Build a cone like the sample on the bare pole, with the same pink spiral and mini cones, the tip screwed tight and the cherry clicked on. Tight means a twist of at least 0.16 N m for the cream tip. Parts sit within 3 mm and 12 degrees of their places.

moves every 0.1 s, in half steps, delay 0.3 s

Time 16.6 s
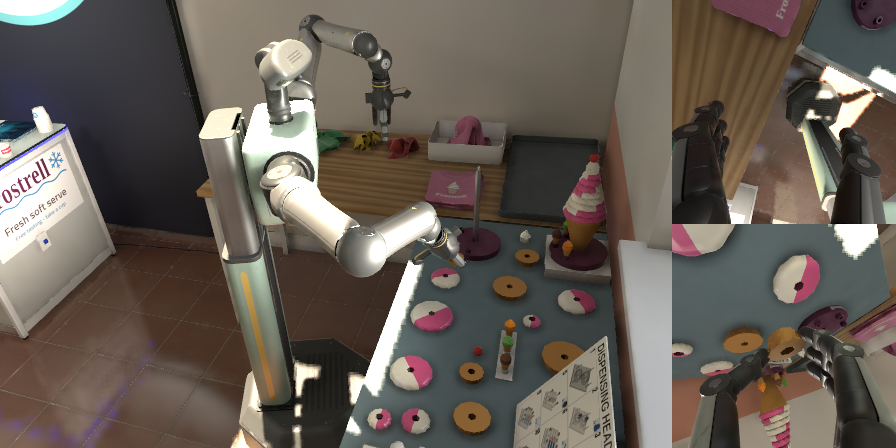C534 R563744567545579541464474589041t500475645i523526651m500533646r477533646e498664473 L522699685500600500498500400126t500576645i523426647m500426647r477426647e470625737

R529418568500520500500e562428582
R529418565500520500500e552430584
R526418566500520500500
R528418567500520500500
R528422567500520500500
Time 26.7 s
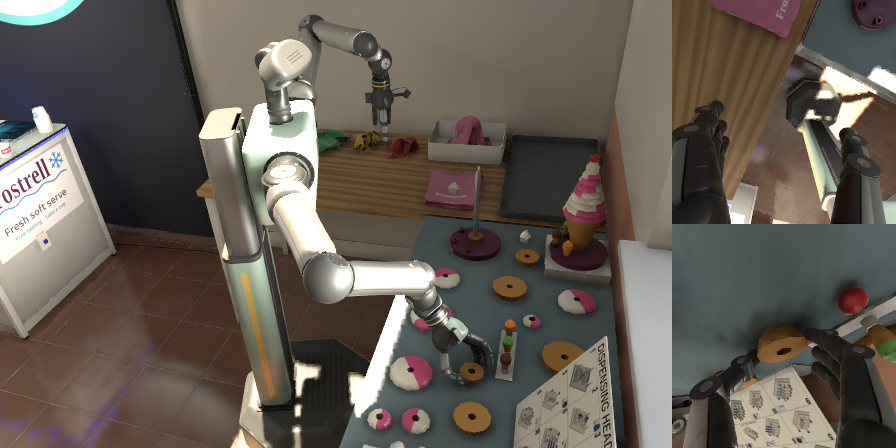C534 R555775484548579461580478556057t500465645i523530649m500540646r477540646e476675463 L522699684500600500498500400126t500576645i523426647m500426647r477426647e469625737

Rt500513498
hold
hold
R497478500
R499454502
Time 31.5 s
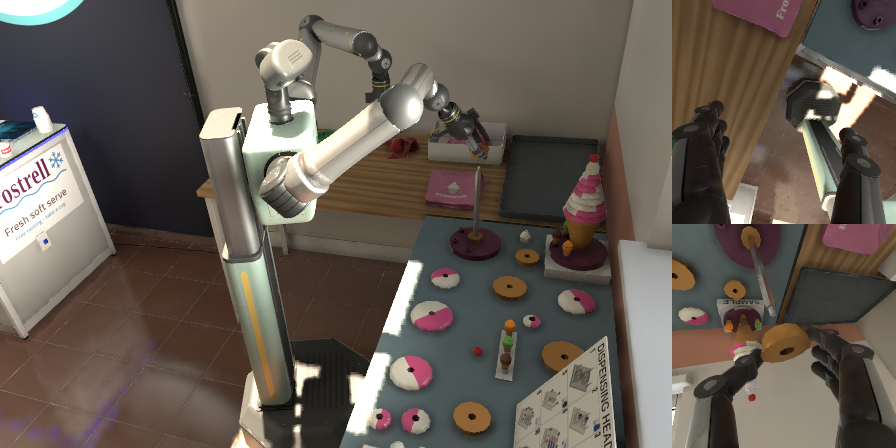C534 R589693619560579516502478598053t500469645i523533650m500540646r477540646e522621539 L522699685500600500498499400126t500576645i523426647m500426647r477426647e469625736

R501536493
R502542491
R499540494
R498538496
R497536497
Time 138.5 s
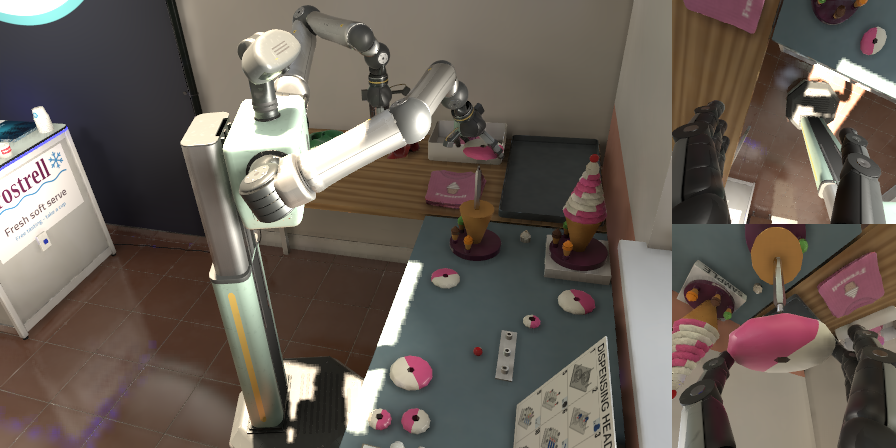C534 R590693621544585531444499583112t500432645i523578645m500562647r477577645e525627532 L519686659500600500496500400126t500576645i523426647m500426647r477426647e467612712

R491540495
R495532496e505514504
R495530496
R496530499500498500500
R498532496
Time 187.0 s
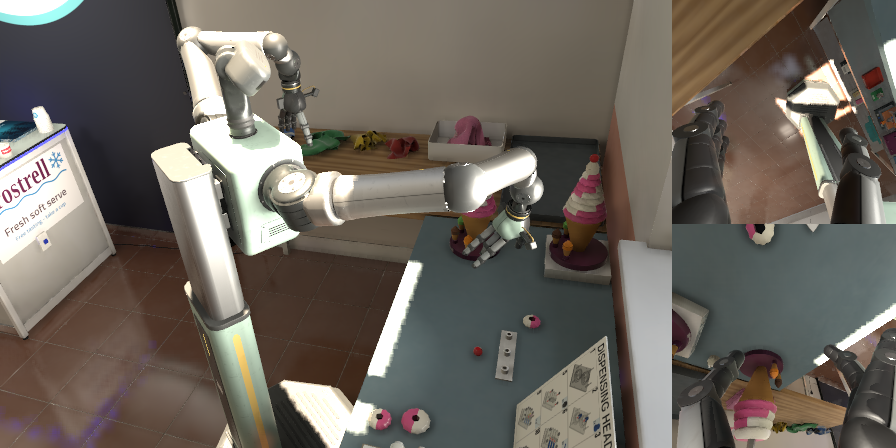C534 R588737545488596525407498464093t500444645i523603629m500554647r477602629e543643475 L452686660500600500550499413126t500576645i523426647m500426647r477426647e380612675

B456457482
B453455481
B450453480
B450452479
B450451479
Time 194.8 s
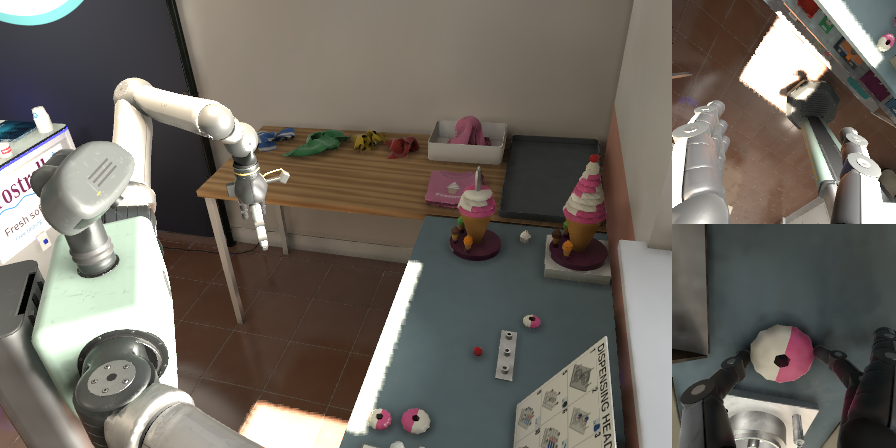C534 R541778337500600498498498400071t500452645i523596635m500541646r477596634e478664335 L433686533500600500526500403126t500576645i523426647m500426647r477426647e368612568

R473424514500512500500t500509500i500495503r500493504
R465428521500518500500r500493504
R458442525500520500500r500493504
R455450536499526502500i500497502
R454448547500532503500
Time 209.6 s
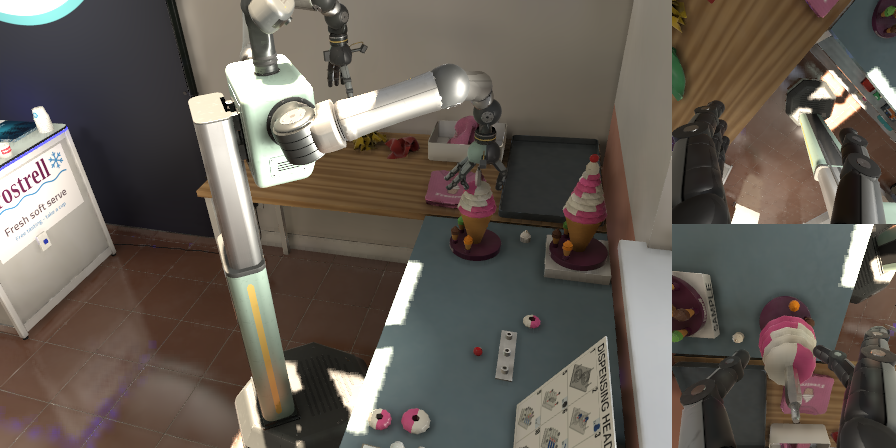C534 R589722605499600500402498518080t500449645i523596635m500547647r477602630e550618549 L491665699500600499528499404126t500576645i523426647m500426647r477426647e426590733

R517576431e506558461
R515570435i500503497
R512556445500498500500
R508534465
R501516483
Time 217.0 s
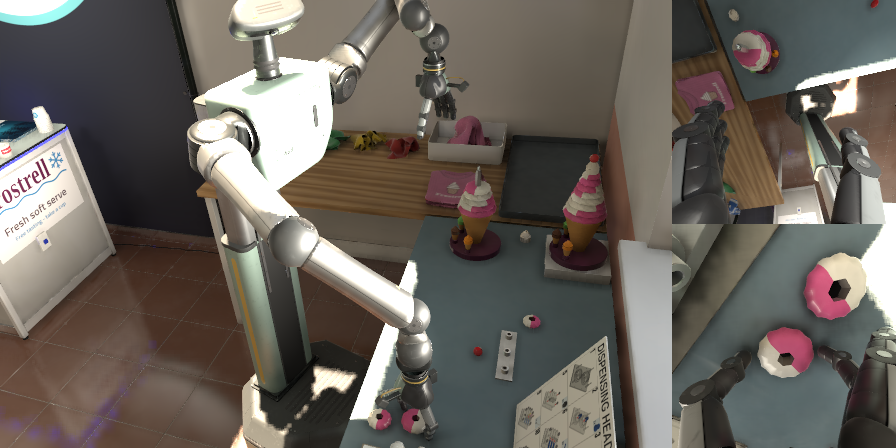C534 R516778454500600500452499588077t500453644i523598633m500547646r477602629e461659474 L553665612500600500439499421126t500576645i523426647m500426647r477426647e541590685

Rt500507500i500503498m500494500r500497502
Rt500511500i500499501m500489499r500494505
R492504506t500512500i500496503m500487499r500494505
R493502505t500513499i500493506r500494505
Rt500513499i500493505m500489498r500494505
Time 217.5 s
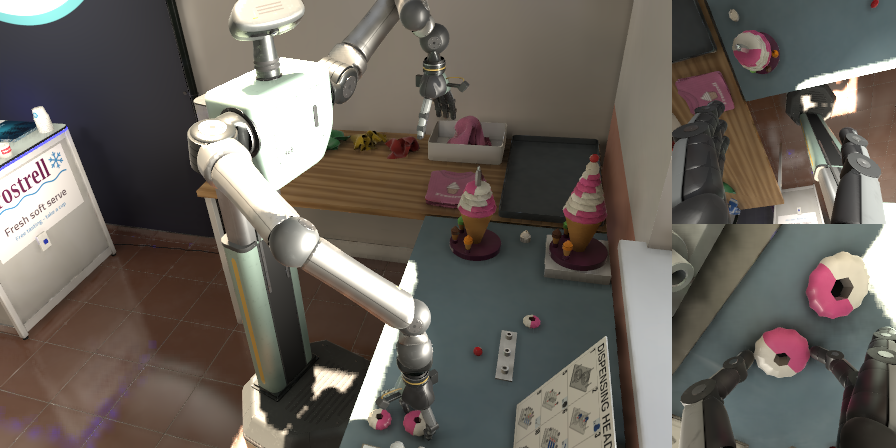C534 R516778453500600501452499588063t500456644i523599632m500537646r477600631e461659474 L553665612500600500439500421126t500576645i523426647m500426647r477426647e541590686

R493502505i500494504m500488498r500493505
Rr500493504
Rr500493504
R495498503i500503498r500493504
R495480503r500493504
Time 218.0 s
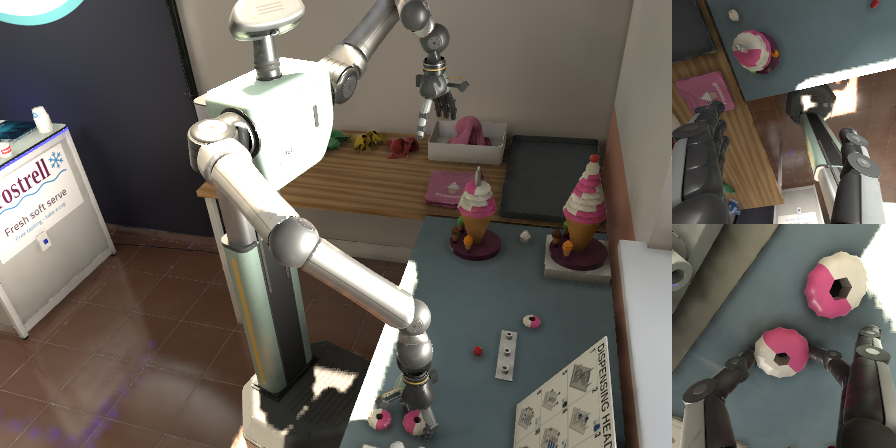C534 R516778454500600501452499588061t500458645i523586642m500536646r477590639e461658474 L553665612500600500439500421126t500576645i523426647m500426647r477426647e541590686

R496454502m500487498r500493504
R497428500
R494418501
R496428502
R499448502
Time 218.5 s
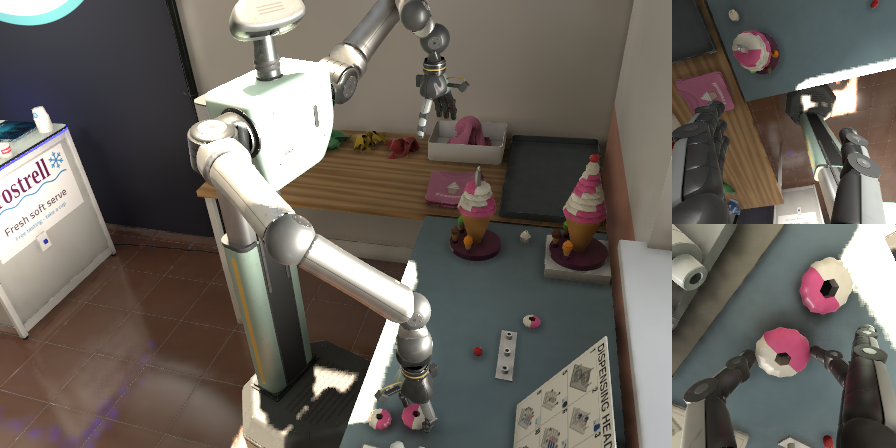C534 R516769454499600502452498588060t500459645i523586642m500537647r477580644e458652470 L553665612500600500439500421126t500576645i523426647m500426647r477426647e541591686

R497474500
hold
hold
R499498502
hold
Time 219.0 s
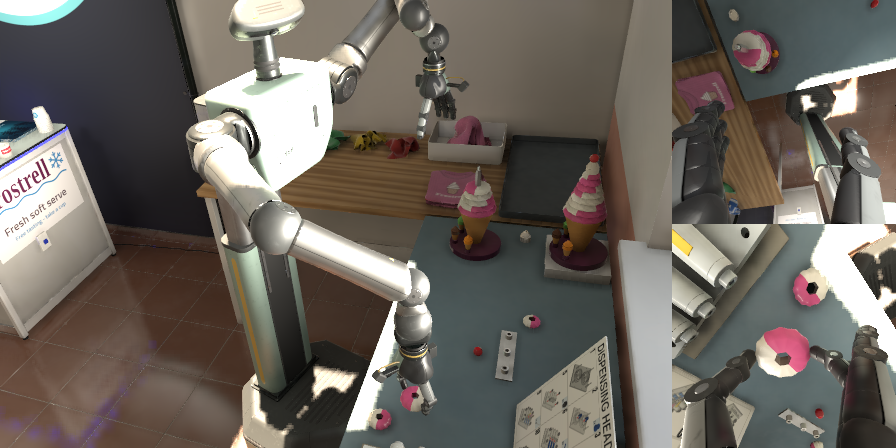C534 R516758454499600502452498588060t500459645i523586642m500537647r477579645e455645467 L553665612500600500439500421126t500576645i523426647m500426647r477426647e541590686

B500500505
B500500514
B500500525
R499498502 B500500535
B499500544
B499501553
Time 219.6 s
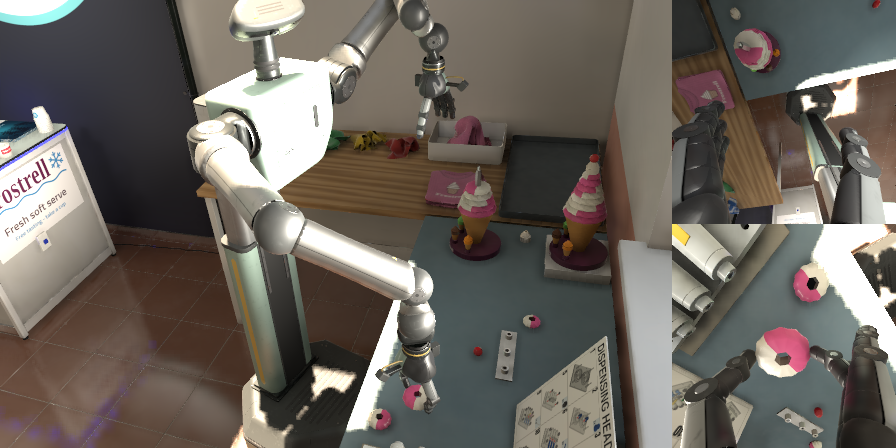C534 R520758456499600502449497586060t500459645i523587642m500537647r477579645e460645468 L552665615500600500441500419126t500576645i523426647m500426647r477426647e538590690

B499501560
B500500565
B499500570
B499501576
B499501578
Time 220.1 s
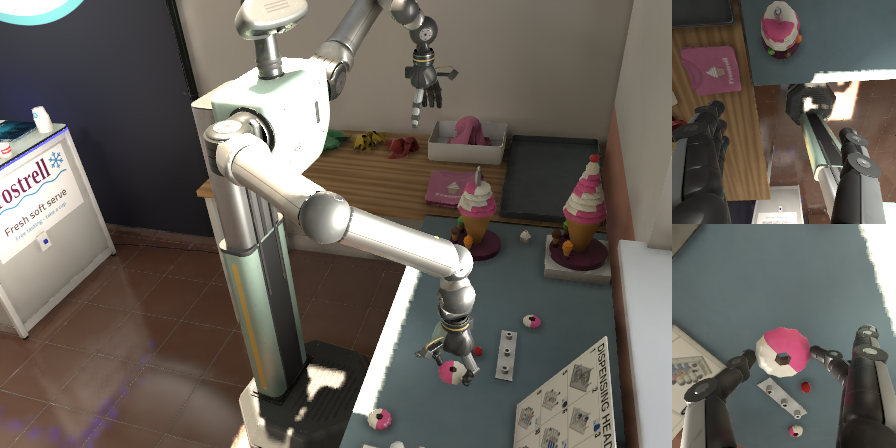C534 R543758473499600502435497576060t500459645i523587642m500537647r477579645e481645474 L548665636500600500456500410126t500576645i523426647m500426647r477426647e522590705

B500500579
B499500578
B499501576
B499501573
B500500569
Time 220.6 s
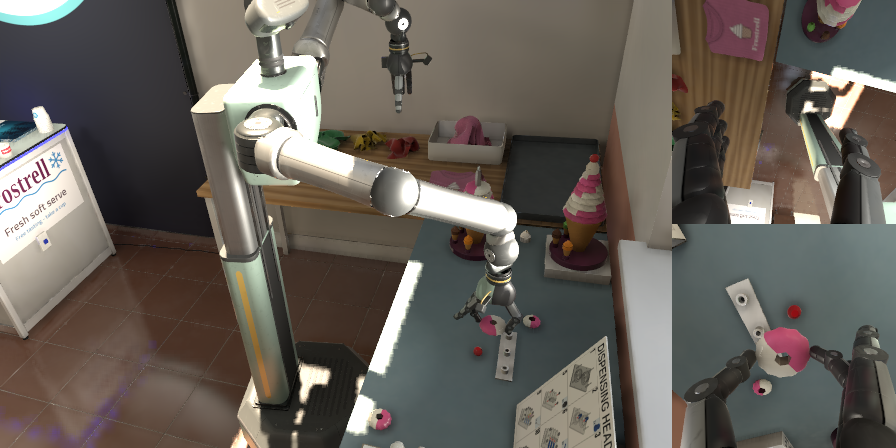C534 R575758510498600502416497555060t500459645i523587641m500537647r477579645e515645493 L534665667500600499484499401126t500576645i523426647m500426647r477426647e489591726

B500500563
B499501557
B499501548
B500500539
B500500530
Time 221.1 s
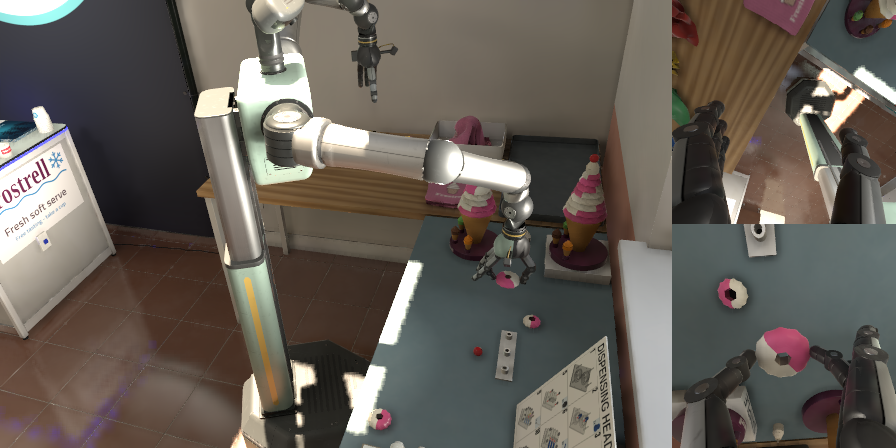C534 R596758555498600501404497528060t500459645i523587641m500537647r477579645e545645524 L510665693500600499513499401126t500576645i523426647m500426647r477426647e447591737

B500500520
B500500509
hold
hold
hold
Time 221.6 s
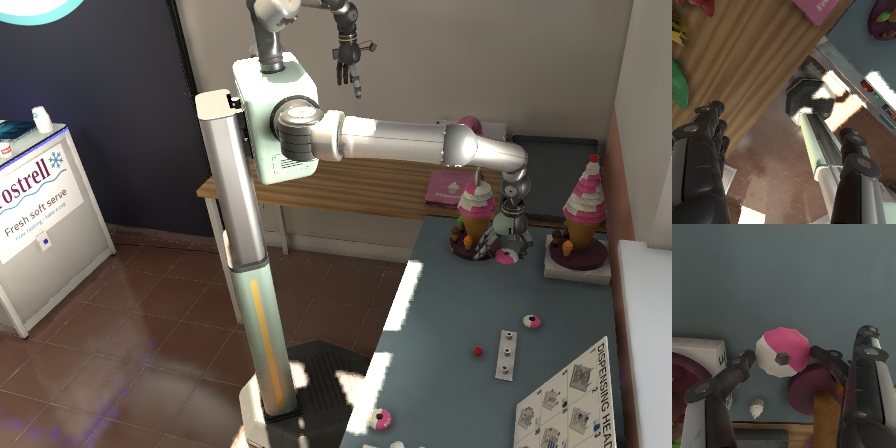C534 R600758575497600500401497516060t500459645i523587641m500537647r477579645e552645535 L498665702500600499525499403126t500576645i523426647m500426647r477426647e433591738

hold
R495478506
R493456515
R493430525500498500500
R490414531
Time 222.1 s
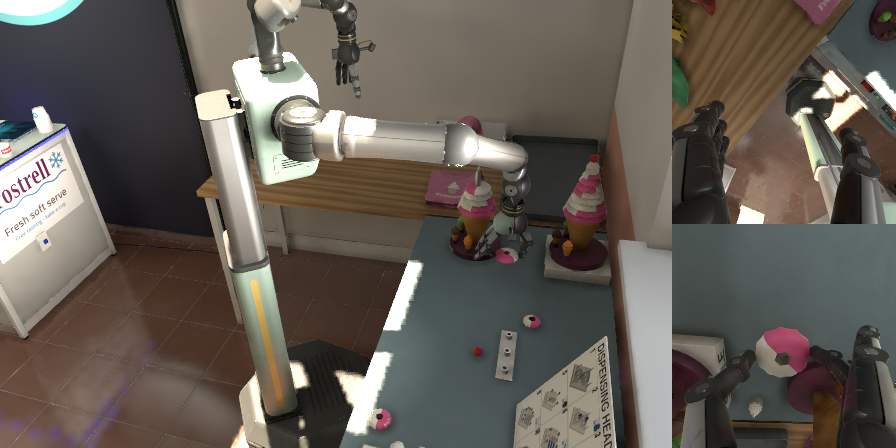C534 R600758575497600501401497516060t500459645i523587641m500537647r477579645e552645535 L498665702500600500525500403126t500576645i523426647m500426647r477426647e433591738

R488404534500498500500
R486404535
R487404538
R487402541499498502500e498442527
R486406543e495432535
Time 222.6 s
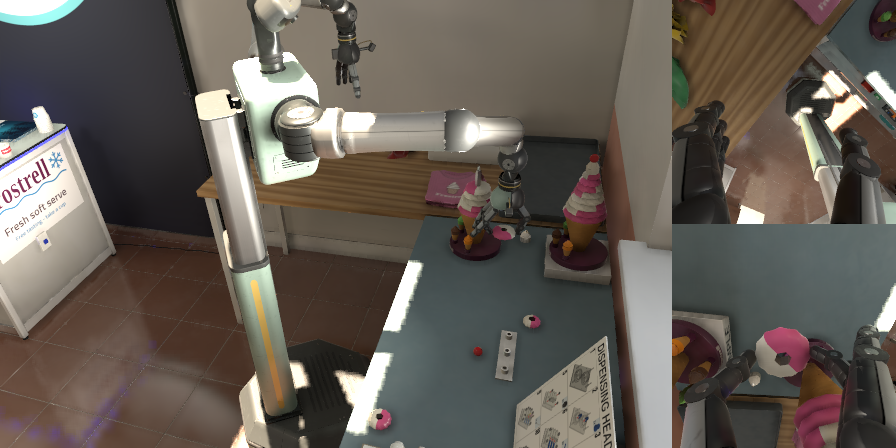C534 R598739582498600501401498515060t500459645i523587641m500537647r477579645e552634534 L498665702500600500525500403126t500576645i523426647m500426647r477426647e433590738

R483408549500498500500e491426542
R481414554500498500500e489434551
R482420563500498500500e489446558
R479430573500496500500e486450571
R477444579e485460578
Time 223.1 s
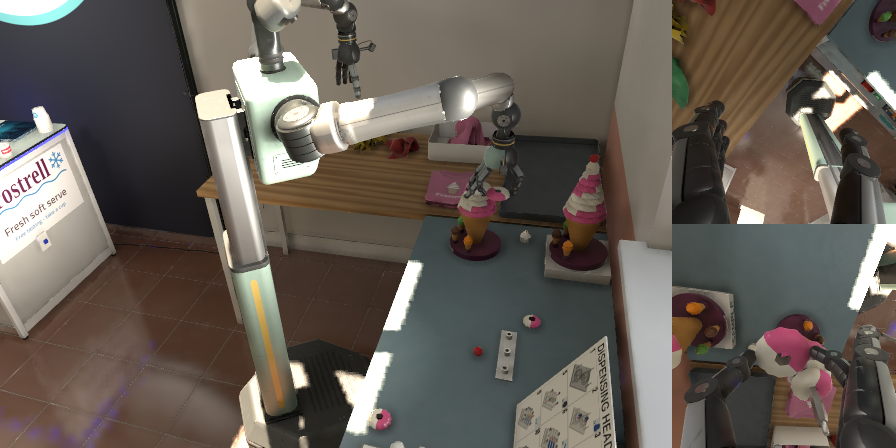C534 R595711596498600501401498514060t500459645i523587641m500537647r477579645e550613542 L498665702500600500525500403126t500576645i523426647m500426647r477426647e433590738

R474460585
R476474586502498501500
R481488564e488498568
R486496543e487492551
R493498518
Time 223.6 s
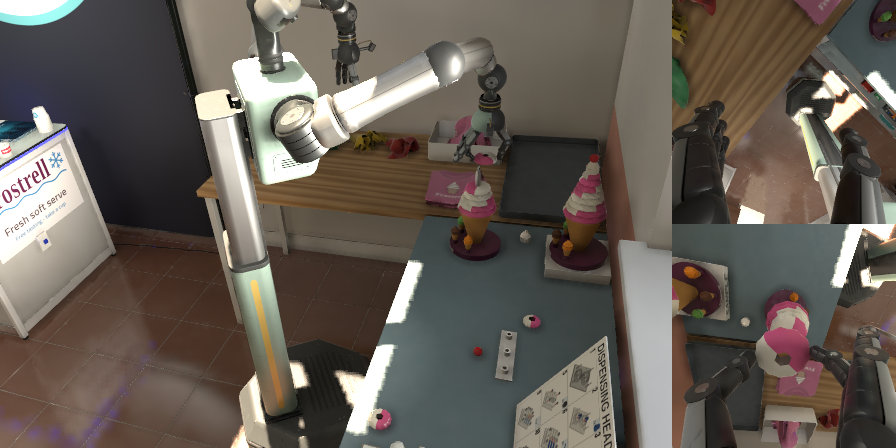C534 R590695618498600500401498511060t500459645i523587641m500537647r477579645e547604561 L498665702500600500525500403126t500576645i523426647m500426647r477426647e433590738

hold
R498500496
hold
hold
hold
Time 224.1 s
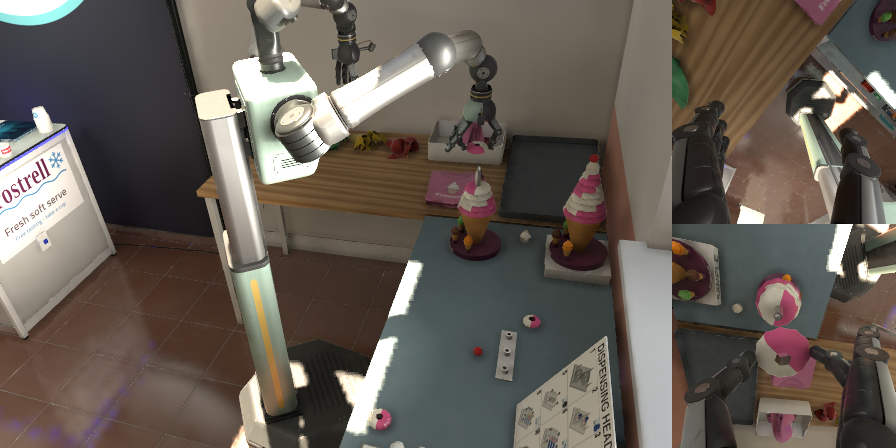C534 R588694627498600500401498511060t500459645i523587641m500537647r477579645e545603567 L498665702500600500525500403126t500576645i523426647m500426647r477426647e433590738

R498510483
R500522469500502500500
R500530462500504500500
R501532464500504500500
R499534476
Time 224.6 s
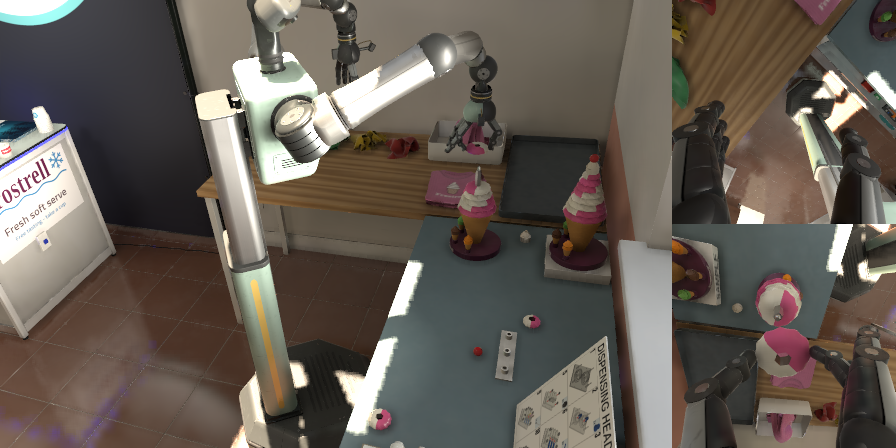C534 R588696625498600501401498511060t500459645i523587641m500537647r477579645e546604564 L498665702500600499525499403126t500576645i523426647m500426647r477426647e433591738

R497532487500502500500
R498530496
R500530497
R498530496
R498532496
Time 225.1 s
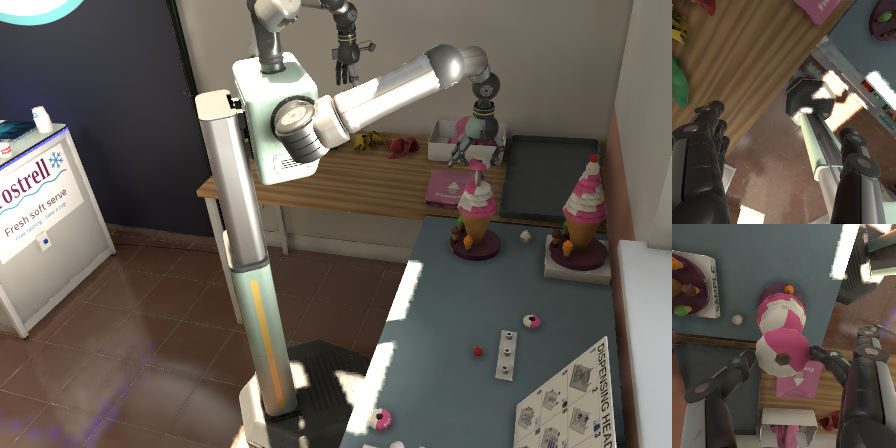C534 R588705619497600501401497514060t500459645i523587641m500537647r477579645e548608560 L498665702500600500525500403126t500576645i523426647m500426647r477426647e433591738

R498536496
R500538497
R500536497
R500526497
R498512496
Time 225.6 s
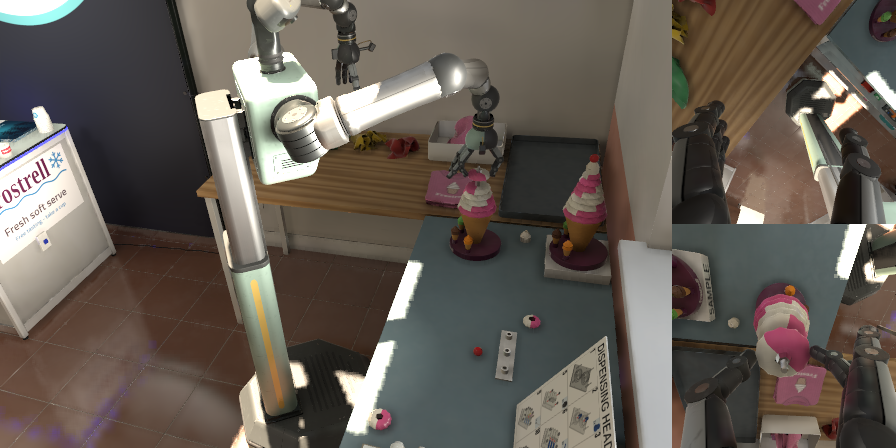C534 R588715619497600501401497514060t500459645i523587641m500537647r477579645e550615561 L498665702500600500525500403126t500576645i523426647m500426647r477426647e433591738

hold
hold
hold
hold
hold
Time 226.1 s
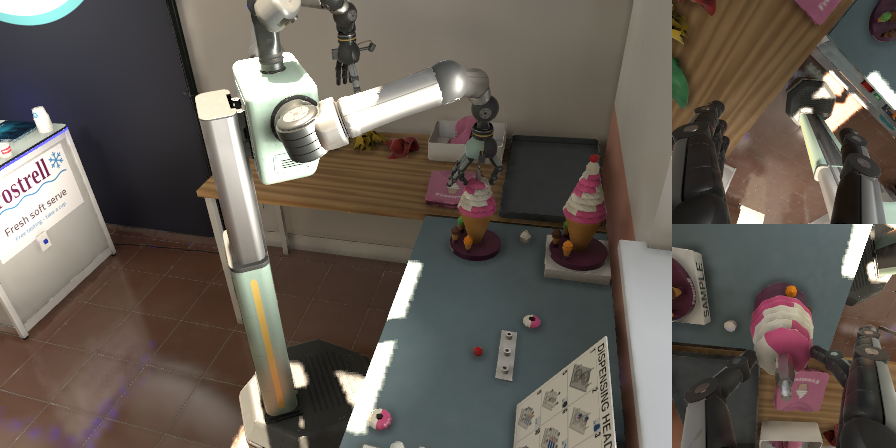C534 R588720619497600501401497514060t500459645i523587641m500538647r477579645e551617561 L498665702500600500525500403126t500576645i523426647m500426647r477426647e433591738

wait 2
Rt500505500i500501500m500493499
R498496496t500501500m500499500
Rt500499500m500501500
Ri500500501
R498496496t500499500m500501500
R498492496t500498500
R498480490t500495500i500501500m500505500r500502499
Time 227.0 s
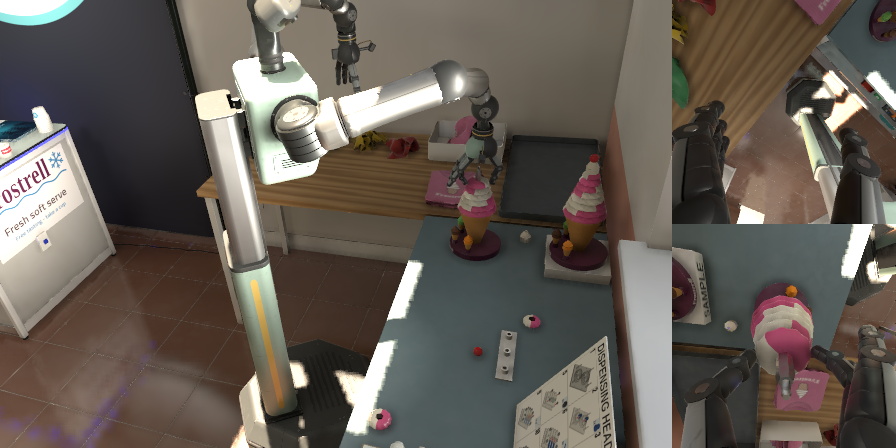C534 R588720619497600501401497514063t500458645i523588641m500540647r477579645e551617561 L498665702500600500525500403126t500576645i523426647m500426647r477426647e433591738

R498470480t500496500i500507495r500512493
R500472459500498500500i500512491r500517490e497474472
R504484441i500512491m500501500r500516489
R510518431500496500500i500509493r500511492
R516552427500494500500i500506495
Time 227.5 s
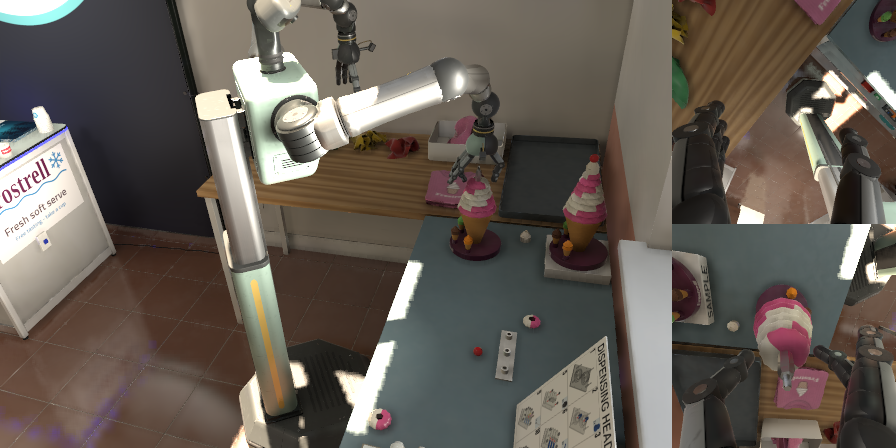C534 R588715616498600501401498513071t500455645i523590639m500544647r477586642e550613556 L498665702500600499525499403126t500576645i523426647m500426647r477426647e433590738

R518570427500494500500e511548458
R519572433500496500500r500504496e510556459
R519572430500496500500r500503497e508554462
R517570431501496498500r500503497e505558463
R516570433501496498500e503554468
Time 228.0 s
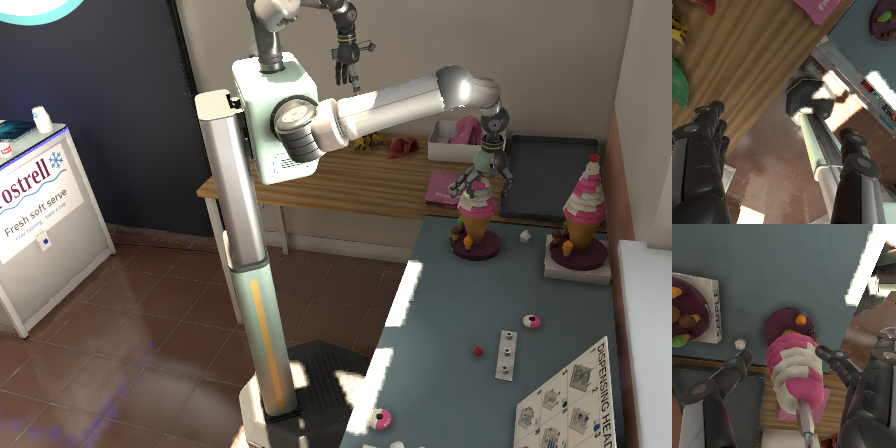C534 R591724599497600500400497509072t500454645i523602630m500544647r477599632e552617546 L498665702500600500525499403126t500576645i523426647m500426647r477426647e433590738

R517566439500496500500e503546477
R511548455500496500500e503538484
R507532469e500536487
R503512487
hold
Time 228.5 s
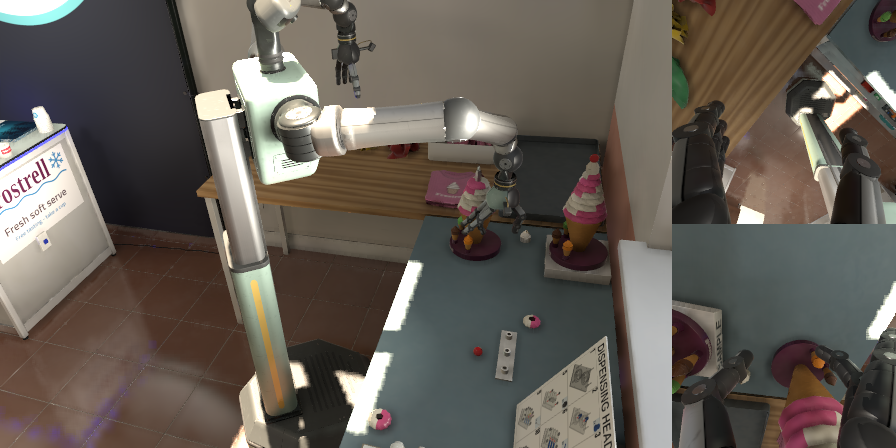C534 R596745580497600500400497505072t500454645i523602630m500544647r477599632e552634535 L498665701500600500525500403126t500576645i523426647m500426647r477426647e433591738

R497496497
hold
hold
R498500499 B499500495
B498500486
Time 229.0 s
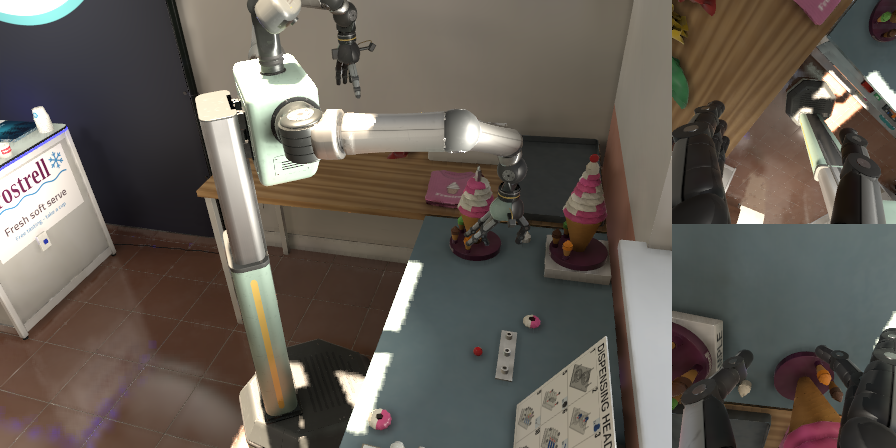C534 R597748577497600500400497504072t500454645i523602630m500544647r477599632e552636533 L498665702500600500525500403126t500576645i523426647m500426647r477426647e433591737

B496501475
B495502465
B493502455
B492502447
B491502440
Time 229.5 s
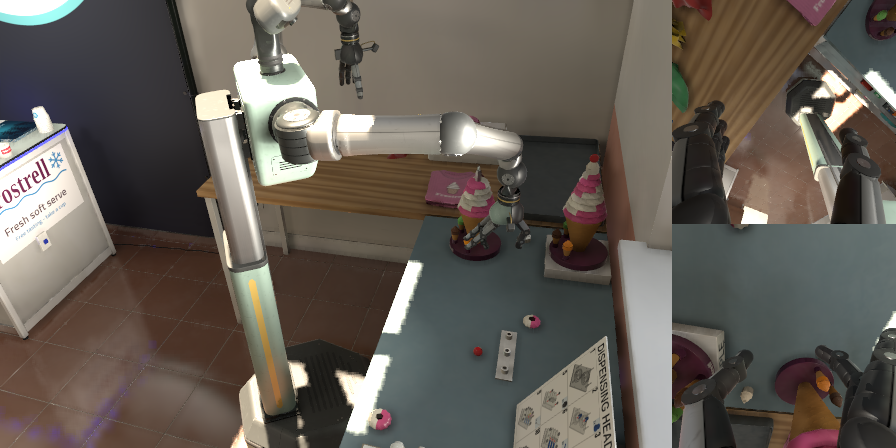C534 R594748568497600500401497510072t500454645i523602630m500544647r477599632e545636525 L502665698500600499519499402126t500576645i523426647m500426647r477426647e441591737

B491502433
B490502429
B489503426
R497498500 B488503422
B488503422
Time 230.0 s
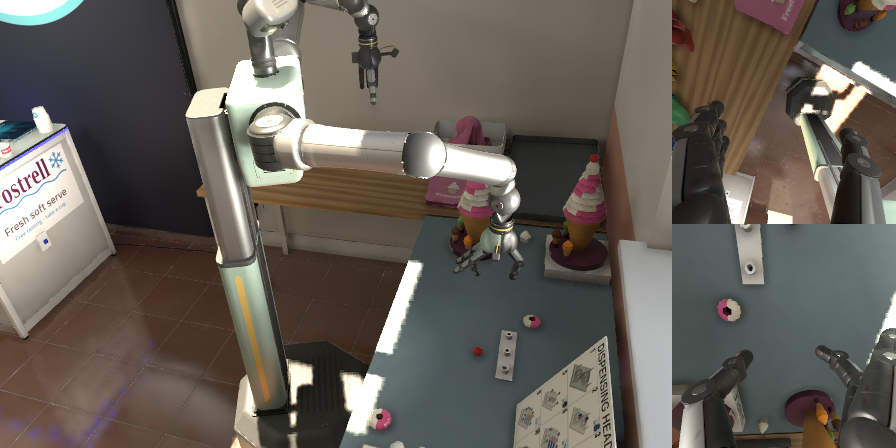C534 R580748537497600501404497529072t500454645i523602630m500544647r477599632e526636506 L516665683500600499500499400126t500576645i523426647m500426647r477426647e462591734

B489503421
B489503424
B489503428
B490503433
B491503438
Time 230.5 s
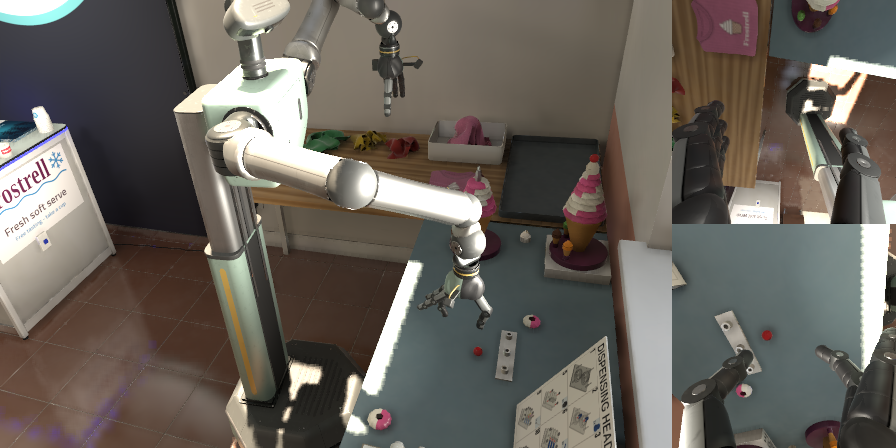C534 R548748498498600502417497556072t500454645i523602630m500544647r477599632e487636484 L529665656500600500471500404126t500576645i523426647m500426647r477426647e492591721

B492502446
B493501454
B495501462
B496501473
B497501483
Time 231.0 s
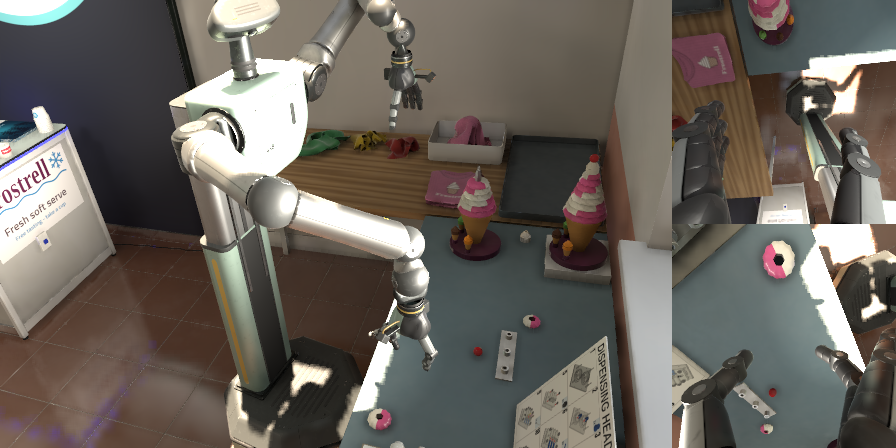C534 R514748474498600502433497575072t500454645i523602630m500544647r477599632e451636476 L534665632500600500448500415126t500576645i523426647m500426647r477426647e514591703

hold
hold
hold
hold
hold
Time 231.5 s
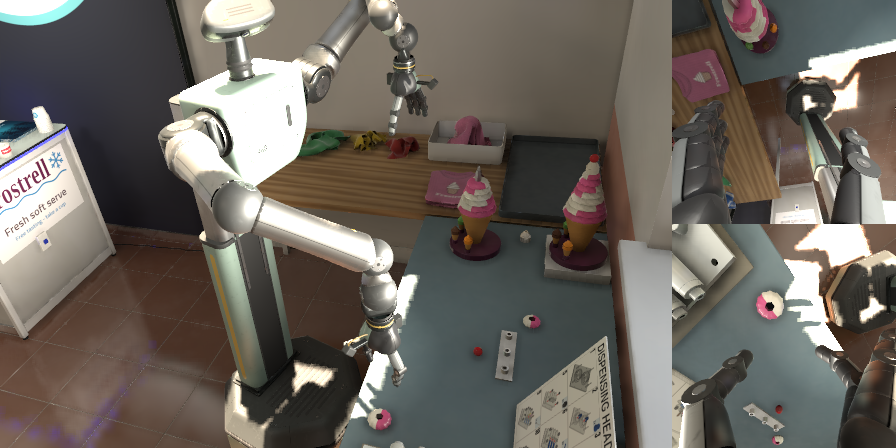C534 R500748467498600503441497580072t500454645i523602630m500544647r477599632e438636475 L534665622500600500440500420126t500576645i523426647m500426647r477426647e521591695

hold
R493512489
R489528478500498500500
R485546467500496500500
R485552459498494499500
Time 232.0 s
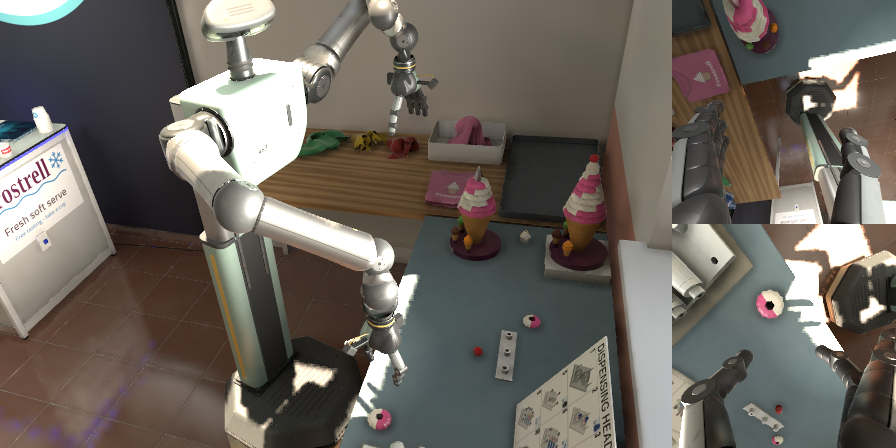C534 R500748467498600502440497580072t500454645i523602630m500544647r477599632e438637475 L534665622500600500440500420126t500576645i523426647m500426647r477426647e521591696

R487544466e499544504
R489528478
R490514490
R497502497
hold
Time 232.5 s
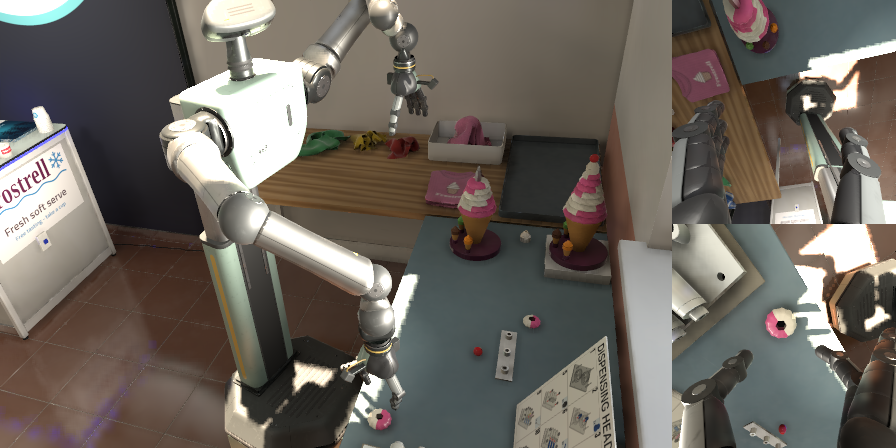C534 R497760458498600502438497578072t500454645i523602630m500544647r477599632e438646475 L534665622500600500441500420126t500576645i523426647m500426647r477426647e521591696

hold
hold
hold
hold
R497498503
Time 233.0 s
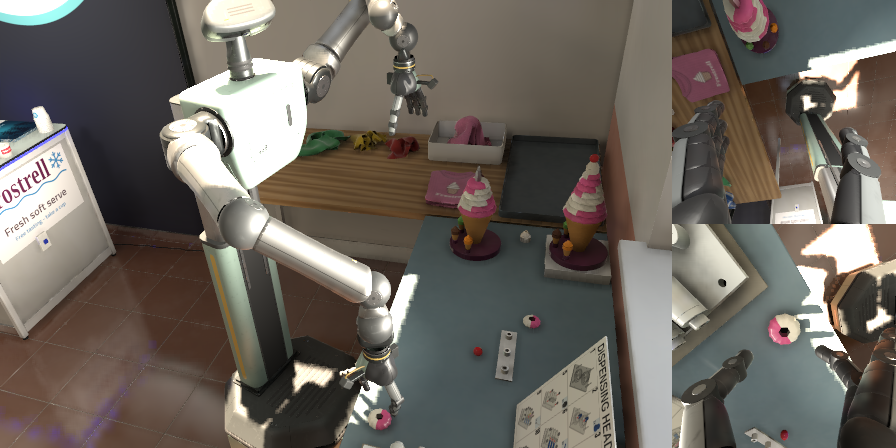C534 R496761457498600502438497578072t500454645i523602630m500544647r477599632e438646475 L534665622500600500440500420126t500576645i523426647m500426647r477426647e521591696

hold
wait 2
R496512499
R494528501t500506500i500499500m500490499r500502498
R493542499t500501500i500501499m500499500r500503497
R496550499t500505500i500500499m500494500
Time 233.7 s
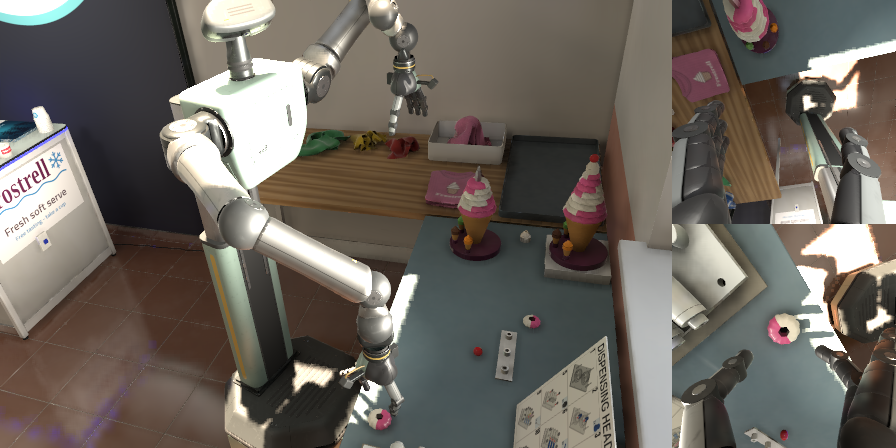C534 R496761457498600502438498578072t500454645i523602630m500544647r477599632e438647475 L534665623500600500440500420126t500576645i523426647m500426647r477426647e521591696

R494552501t500499500i500501499m500502500
R494548501t500499500
R494536501t500499500
R496526502
R497512503m500501500
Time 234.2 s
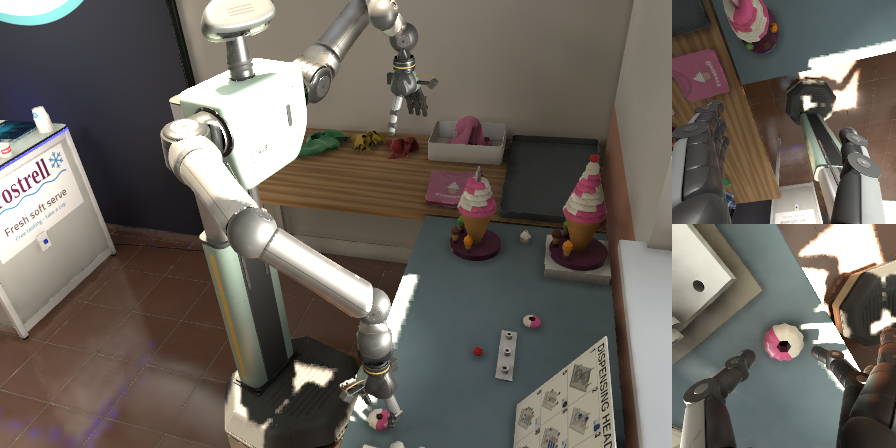C534 R495774457498600502438497578065t500457645i523602629m500540647r477598633e442656479 L534665622500600500440500420126t500576645i523426647m500426647r477426647e521591696

hold
hold
hold
R497506503t500503500m500496500
Rt500507500m500493500
